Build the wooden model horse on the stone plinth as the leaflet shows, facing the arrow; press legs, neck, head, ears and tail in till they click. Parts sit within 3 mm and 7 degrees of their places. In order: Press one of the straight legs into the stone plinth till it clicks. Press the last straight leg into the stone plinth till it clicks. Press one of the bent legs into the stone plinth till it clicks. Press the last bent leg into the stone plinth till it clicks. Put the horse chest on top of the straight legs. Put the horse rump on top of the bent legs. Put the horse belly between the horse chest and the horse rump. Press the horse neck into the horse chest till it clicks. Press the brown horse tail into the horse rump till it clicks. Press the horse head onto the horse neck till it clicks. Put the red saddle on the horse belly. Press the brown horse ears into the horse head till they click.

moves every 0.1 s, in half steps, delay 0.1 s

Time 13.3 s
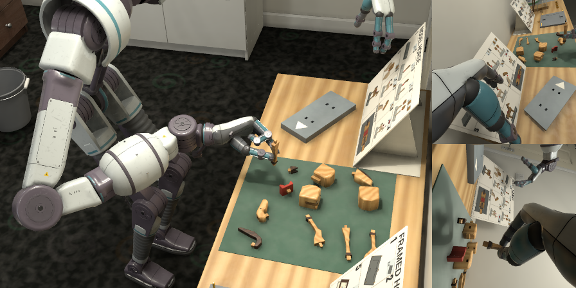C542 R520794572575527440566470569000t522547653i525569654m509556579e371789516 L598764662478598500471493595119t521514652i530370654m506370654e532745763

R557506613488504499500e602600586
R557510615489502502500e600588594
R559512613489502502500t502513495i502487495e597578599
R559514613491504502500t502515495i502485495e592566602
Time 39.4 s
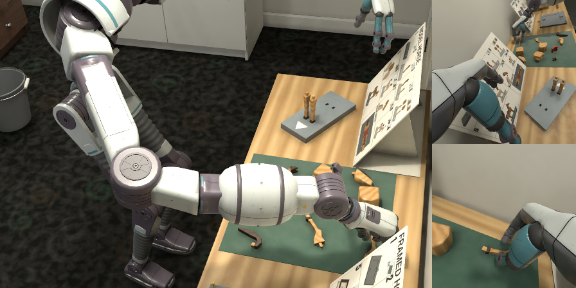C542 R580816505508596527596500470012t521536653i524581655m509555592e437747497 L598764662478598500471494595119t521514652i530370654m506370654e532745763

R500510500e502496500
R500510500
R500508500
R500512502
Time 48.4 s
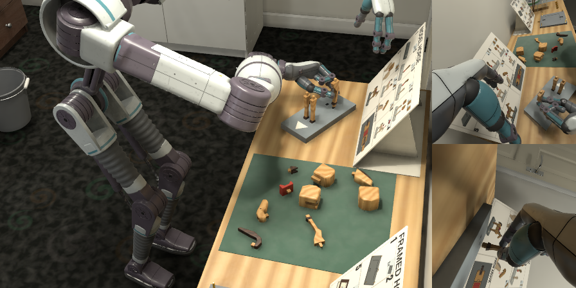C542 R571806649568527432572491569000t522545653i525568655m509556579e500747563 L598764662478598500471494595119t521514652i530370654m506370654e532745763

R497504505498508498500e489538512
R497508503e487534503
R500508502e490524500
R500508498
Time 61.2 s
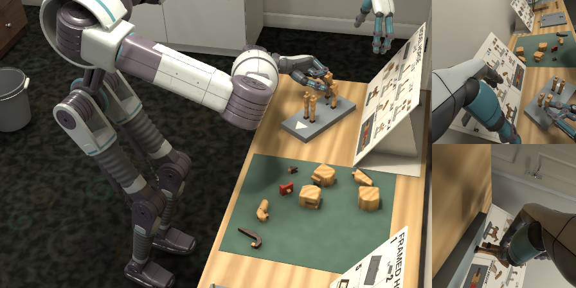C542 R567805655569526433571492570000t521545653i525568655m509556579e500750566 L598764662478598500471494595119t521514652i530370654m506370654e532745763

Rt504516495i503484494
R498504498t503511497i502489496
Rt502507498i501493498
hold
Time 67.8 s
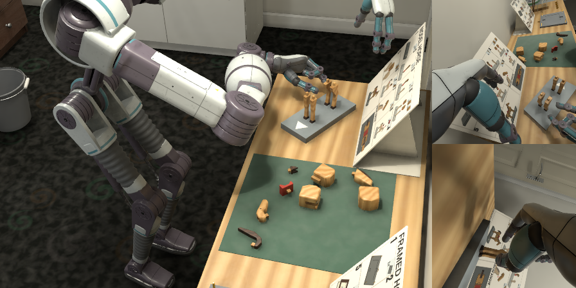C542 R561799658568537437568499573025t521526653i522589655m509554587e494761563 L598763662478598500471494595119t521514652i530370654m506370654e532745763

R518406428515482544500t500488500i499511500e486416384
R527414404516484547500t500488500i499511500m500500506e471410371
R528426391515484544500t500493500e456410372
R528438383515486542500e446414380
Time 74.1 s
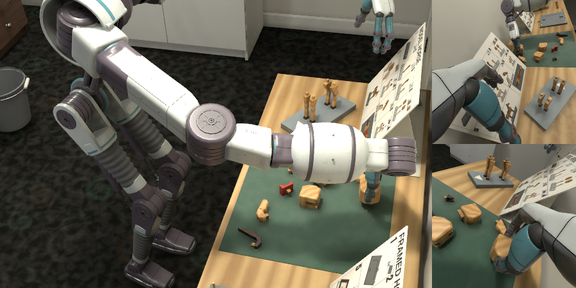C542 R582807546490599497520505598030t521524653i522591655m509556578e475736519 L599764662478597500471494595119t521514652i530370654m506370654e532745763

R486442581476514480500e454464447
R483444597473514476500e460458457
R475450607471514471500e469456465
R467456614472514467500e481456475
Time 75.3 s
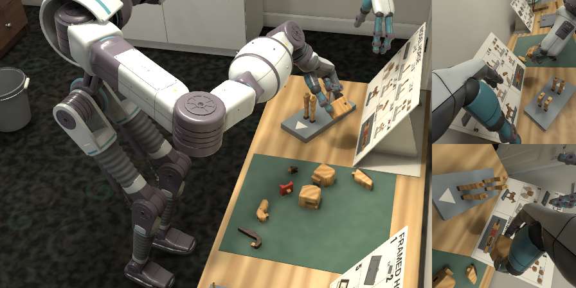C542 R562781609544567440562525574030t521524653i522591655m509556578e479726520 L598764662478598500471494595119t521514652i530370654m506370654e532745763

R449502593478506452500e565538586
R453506584478506452500e562542589
R457516575481504455500e556546592
R467522558482504459500e543546583
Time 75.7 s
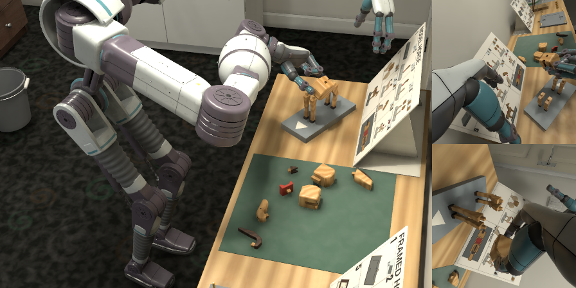C542 R551781629562536430572509568030t521524653i522591655m509556578e491735538 L598764662478598500471493595119t521514652i530370654m506370654e532745763

R475526542483504464500e524558567
R487532524486502470500e501570543
R494536509491502477500e489570524
R500524500492502488500e490542510
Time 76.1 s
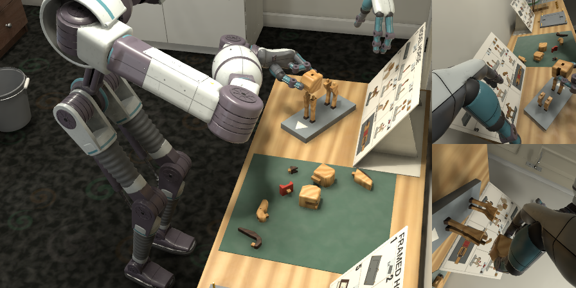C542 R548785635566517427574499567030t521524653i522591655m509556578e493748547 L598764662478598500471494595119t521514652i530370654m506370654e532745763

hold
R500500500
hold
hold
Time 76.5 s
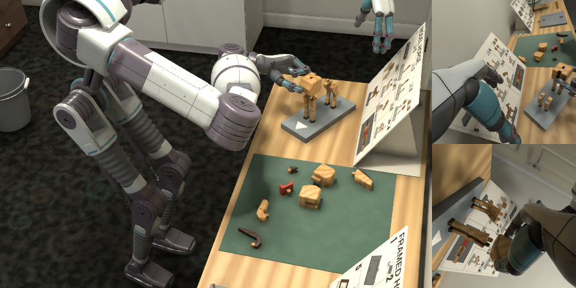C542 R548787635566514426575498566030t521524653i522591655m509556578e492750548 L598764662478598500471494595119t521514652i530370654m506370654e532745763

hold
R502500498
R502500498
hold
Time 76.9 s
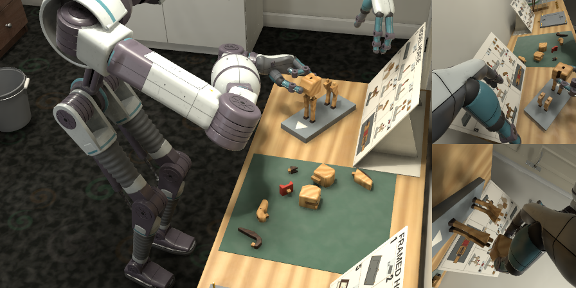C542 R548787635566514426575498566030t521524653i522591655m509556578e492750548 L598764662478598500471494595119t521514652i530370654m506370654e532745763

hold
R500500500
R498502502501498496500e493510496
R498506502501496494500e487522493
R498510502e483528492
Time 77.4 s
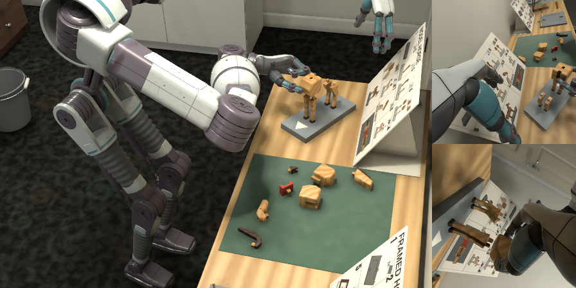C542 R548787635567513427574496567030t521524653i522591655m509556578e491752547 L598764662478598500471494595119t521514652i530370654m506370654e532745763

R500510500e485528495
R500508500e484528497
R498512500e482530496
R500510500e482528496
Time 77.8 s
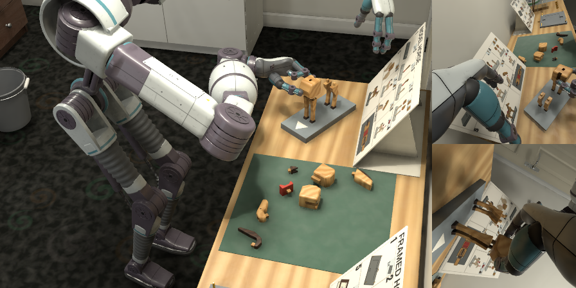C542 R548789636567512427574496567030t521524653i522591655m509556578e487758546 L598764662478598500471494595119t521514652i530370654m506370654e532745763

R500512500e482528496
R500510500e482528498
R500508500e482526496
R500506500e482524496
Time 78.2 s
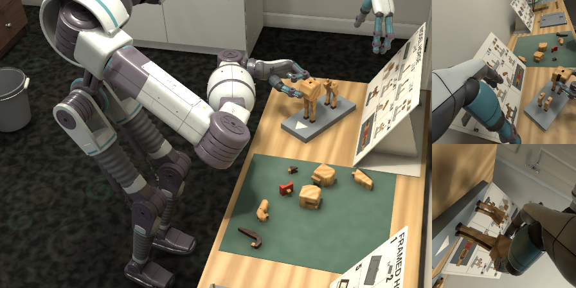C542 R548792635567512427574496567030t521524653i522591655m509556578e484764546 L598764662478598500471494595119t521514652i530370654m506370654e532745763

R500506500e482526498
R500500500e504494501
hold
hold
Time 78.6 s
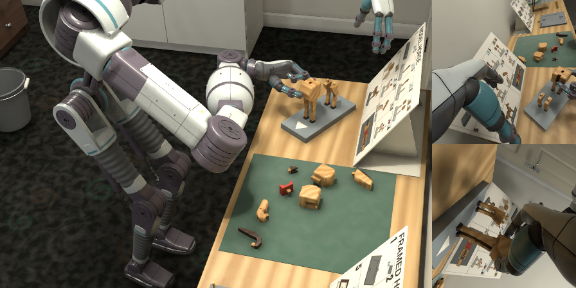C542 R548792636567512427574496567030t521524653i522592655m509556578e483765546 L598764662478598500471494595119t521514652i530370654m506370654e532745763

hold
hold
hold
Rt503519497i503481496e492510498
R500498500t501505499i501494499e486518497
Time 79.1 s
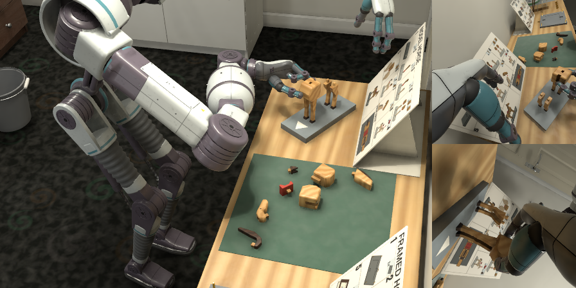C542 R548792635567512427574496567030t521523653i522592655m509556578e483766546 L598764662478598500471494595119t521514652i530370654m506370654e532745763

Rt499500500i500501500e490514498
Rt499500500
R500498502t499500500i499501500e494510501
R497498503t500499500e485520501
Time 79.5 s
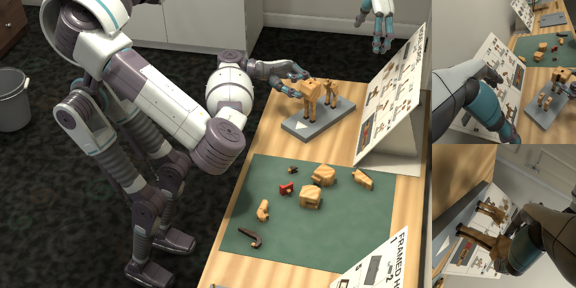C542 R548791636567512427574496567033t521521653i521594655m509556578e481768546 L599764662478598500471494595119t521514652i530370654m506370654e532745763

R489498512t500497500i500503500e480536508
R479496520t500493500i500507500m500499505e474548517
R471494530t500491500i500510500m500499507e472558527
R468486532500498502500t501494500i500506500m500500507e473554529
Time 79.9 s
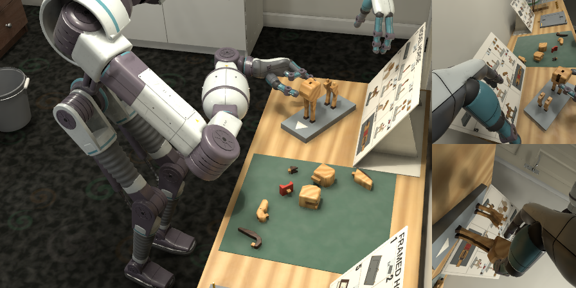C542 R543790640567513427574496568044t521514653i521602655m509555584e476778549 L598764662478598500471494595119t521514652i530370654m506370654e532745763

R467466521507494514500t501498500m500500508
R469442499517490526500m499500507
R479432463523488536500m499499506
R489436428526486542500e468458411
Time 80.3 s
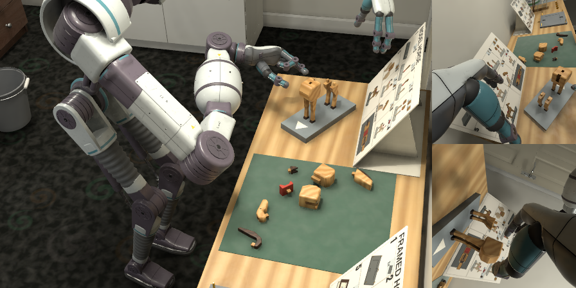C542 R538779638568535435568502573045t522513653i521603655m508554592e472780545 L598764662478598500471494595119t521514652i530370654m506370654e532745763

R499448400527486545500e449444385
R505462384529488545500e431438374
R507482375529488547500e413436373
R510496369527490547500e401434380
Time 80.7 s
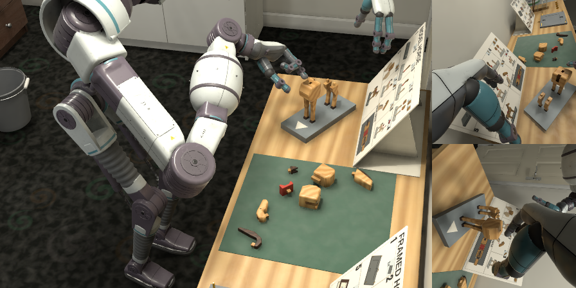C542 R538774614556567452558509581045t522513653i521603655m508554593e458767520 L598764662478598500471494595119t521514652i530370654m506370654e532745763

R513508366527492545500e398438396
R515518366528492543500e400442413
R516530368528494541500
R518534371526494540500
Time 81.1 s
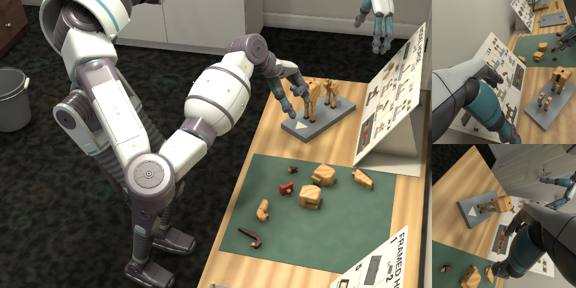C542 R540780588535589469550510586045t522513653i521603655m508554593e438755502 L598764662478598500471494595119t521514652i530370654m506370654e532745763

R516544372526494540500
R517548375526494539500
R516558381526494539500
R516560387527492537500
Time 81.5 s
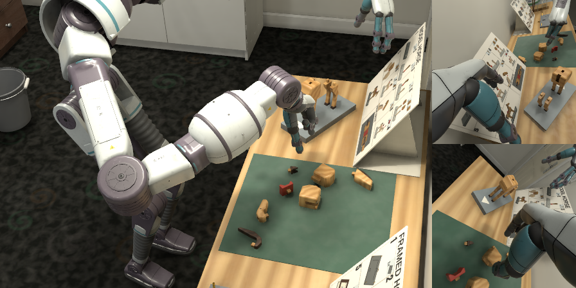C542 R542789566513598486544507590045t522513653i521603655m508554593e429752497 L598764662478598500471494595119t521514652i530370654m506370654e532745763

R515564403523492534500
R513562421520494529500
R508560444515496524500
R506552464512496519500
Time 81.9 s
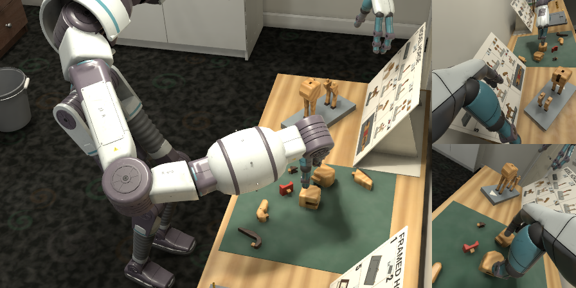C542 R543802549492600503538501593045t522513653i521603655m508554593e433755500 L599764662478598500471494595119t521514652i530370654m506370654e532745763

R503532484
R501512496
hold
hold
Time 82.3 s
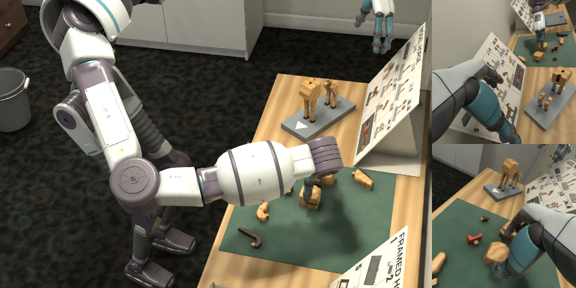C542 R544807547487599505537500593045t522513653i521603655m508554593e435757501 L598764662478598500471494595119t521514652i530370654m506370654e532745763

hold
hold
R500508500
R500516500
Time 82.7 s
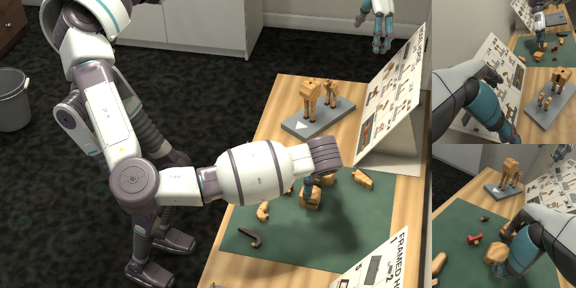C542 R544807547487599505537500593045t522513653i521603655m508554593e435757501 L598764662478598500471494595119t521514652i530370654m506370654e532745763

R500522500
R500524500
R500524500e500502500
R500520500
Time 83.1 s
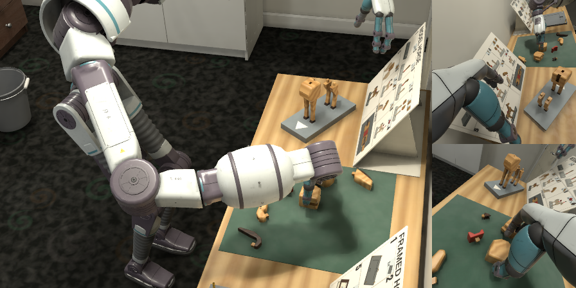C542 R544812547487599505537500593045t522513653i521603655m508554593e435759502 L598764662478598500471494595119t521514652i530370654m506370654e532745763

R500514500
R498512502
R500508500
hold
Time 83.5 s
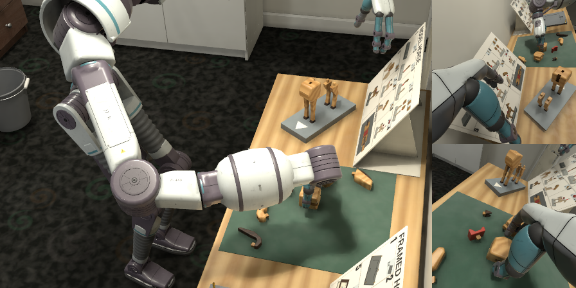C542 R544815547487599505537500593045t522513653i521603655m508554593e435759502 L598764662478598500471494595119t521514652i530370654m506370654e532745763

R500500500
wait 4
R500500502
hold
hold
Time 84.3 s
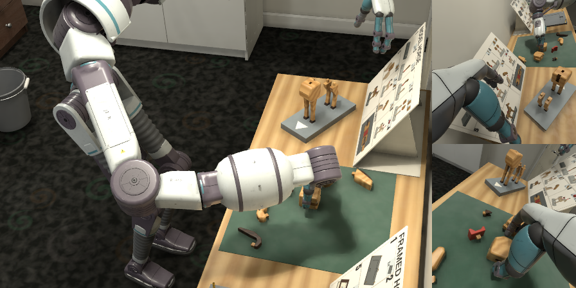C542 R543815547487599505537500593045t522513653i521603655m508554593e435759502 L598764662478598500471494595119t521514652i530370654m506370654e532745763

hold
Rt500503500i500498500
Rt500505500i500497500
Ri500496500
Rt500504500i500496500
Rt500504500i500495500
